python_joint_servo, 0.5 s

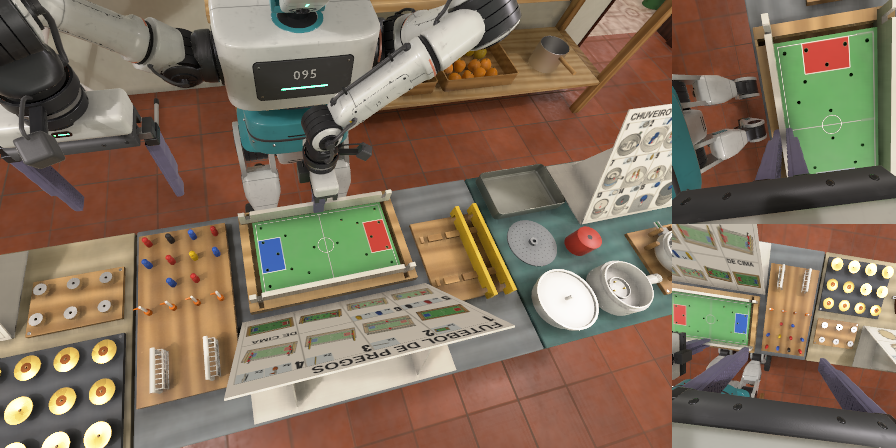R joints -21 137 46 85 -46 106 -151, 404 -314 292, 0 0 -100, 0 -100 0, 128. L joints 134 4 -120 112 129 -57 173, 328 -3 33, 0 0 -100, 100 0 0, 9. Torso joints 255. Base. Camera 732 -116 747, -43 18 -89, 23 97 8
right.servo_j([-0.366, 2.396, 0.807, 1.483, -0.806, 1.843, -2.630])
right.gripper.move(0.128)
left.servo_j([2.338, 0.077, -2.103, 1.955, 2.246, -0.987, 3.017])
left.gripper.move(0.009)
torso.move(0.255)
base.move(0.000, 0.000, 0.000)

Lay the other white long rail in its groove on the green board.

left.servo_j([2.331, 0.072, -2.107, 1.952, 2.240, -0.982, 3.019])
left.gripper.move(0.000)
